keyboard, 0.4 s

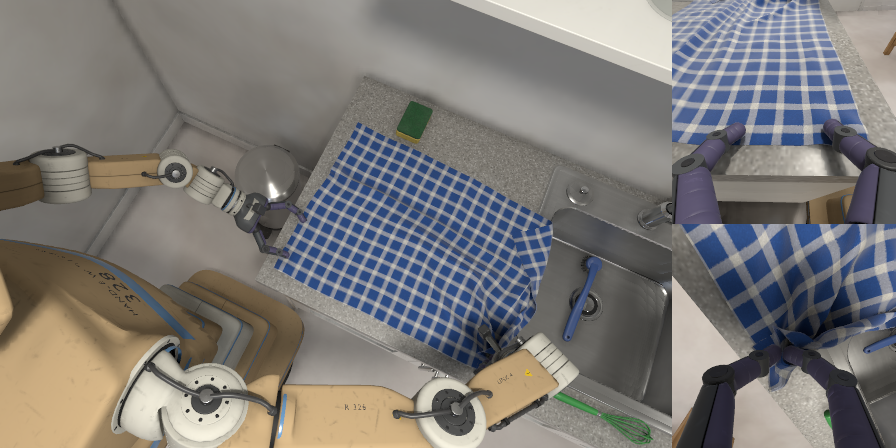R 344 999 -1, 6 100 7, 84 -9 54, 0, tips 0 -10 145, 0 7 145. L -90 1027 283, 78 53 -34, -40 0 -92, 78, tips 0 48 146, 0 -47 146. Camera 1956, 1 96 29, 100 -1 0

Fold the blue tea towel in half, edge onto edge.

R> a2 s1 L> a1
